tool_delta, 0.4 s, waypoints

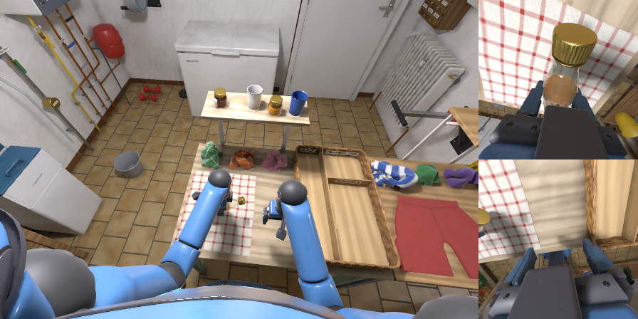R 144 738 258, 0 100 0, 100 0 -10, 94. L -77 824 352, -6 100 1, 1 1 -100, 56. Base. Head 6 54. Camera 918, 0 81 58, 100 0 0

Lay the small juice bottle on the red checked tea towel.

R500500500 L476514532502469508492 B500500500
